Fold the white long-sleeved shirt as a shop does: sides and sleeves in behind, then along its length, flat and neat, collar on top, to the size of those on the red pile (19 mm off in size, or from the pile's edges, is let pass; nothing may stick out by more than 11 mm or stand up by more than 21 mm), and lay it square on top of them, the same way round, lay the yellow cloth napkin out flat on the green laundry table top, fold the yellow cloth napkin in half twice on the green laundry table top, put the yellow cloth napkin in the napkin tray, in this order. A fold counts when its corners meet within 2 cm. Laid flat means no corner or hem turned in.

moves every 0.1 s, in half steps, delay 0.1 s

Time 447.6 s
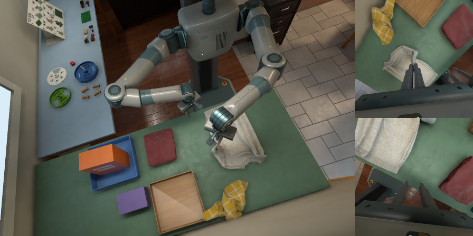C566 R476781371499600500419499441039e393692363 L511742317501600500410501544004e568687379

R563544538500526498496
R563548534500526498500
R565552532500526500500
R563552530500526500500
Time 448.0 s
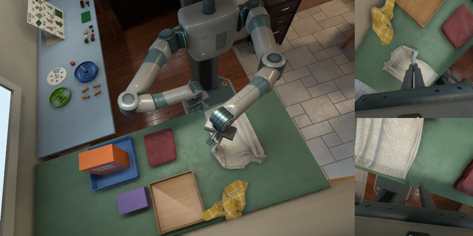C566 R486789378500600500411500455035e408697354 L511742317501600500410501544004e568687379

R559550526500524500497e579542469
R547538522500520498500
R533526515500514498500
hold
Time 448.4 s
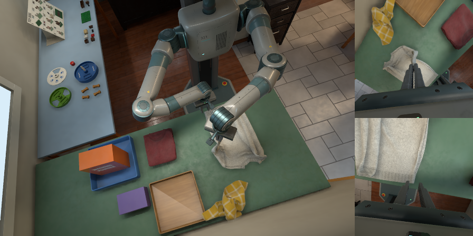C566 R496798382500600500405500468032e422705348 L511742317501600500410501544004e568687379

R508504504
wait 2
R502498502
hold
R502500502
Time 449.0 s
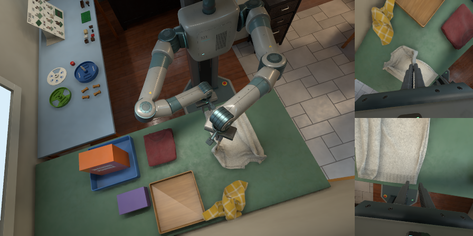C566 R497799382500600500405500470032e425707347 L511742317501600500410501544004e568687379

R500506502
R500516504
R500528506
R502536508
R502538506
